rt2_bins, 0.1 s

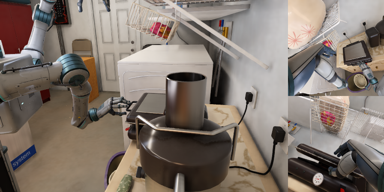R 506 110 112, 94 7 -34, 34 -13 93, 47, tips 15 17 122, 21 79 123, 4 79 123, -13 90 119, -28 81 107. L 407 147 560, 0 0 -100, -100 -3 0, 93, tips 15 10 122, 21 -103 119, 4 -105 123, -13 -106 119, -28 -102 98. Camera 491 -742 479, 12 93 -34, 99 -14 -3

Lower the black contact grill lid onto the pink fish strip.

0 123 127 131 129 131 128 103 128 127 128 128 129 128 128 129 128 128 128 128 128 130 128 128 128 128 128 128 128 0 128 128 128 128 128 128 128 128 128 128 128 128 128 128 128
